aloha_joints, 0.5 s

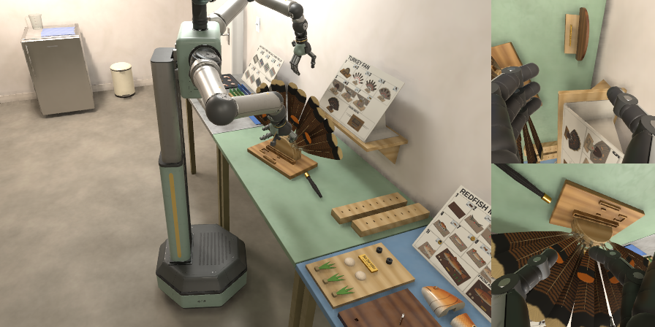R joints 76 85 -93 136 -44 -3 -19, 409 -221 274, 28 51 -81, -89 46 -2, 36, tips 0 -28 145, 23 99 132, 0 26 147, -23 102 129. L joints 130 42 -131 101 -69 15 -19, 588 305 407, 20 6 -98, 93 29 21, 79, tips 0 50 145, 23 -47 147, 0 -47 147, -23 -47 147. Torso joints 938. Base. Camera 124 -1712 1120, 6 84 -54, 100 -7 1
[2.277, 0.731, -2.283, 1.768, -1.199, 0.255, -0.325, 0.63, 0.000, 0.050, 0.145, 0.023, -0.047, 0.147, 0.000, -0.047, 0.147, -0.023, -0.047, 0.147, 1.332, 1.489, -1.631, 2.366, -0.761, -0.059, -0.336, 0.29, 0.000, -0.028, 0.145, 0.023, 0.099, 0.132, 0.000, 0.026, 0.147, -0.023, 0.102, 0.129, 0.938, 0.000, 0.000, 0.000]

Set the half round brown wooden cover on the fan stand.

[2.000, 0.702, -2.229, 1.464, -1.148, 0.231, -0.529, 0.47, 0.000, 0.038, 0.145, 0.023, -0.037, 0.147, 0.000, -0.037, 0.147, -0.023, -0.037, 0.147, 1.334, 1.491, -1.630, 2.369, -0.764, -0.058, -0.334, 0.28, 0.000, -0.027, 0.145, 0.023, 0.102, 0.129, 0.000, 0.026, 0.147, -0.023, 0.102, 0.130, 0.937, 0.000, 0.000, 0.000]
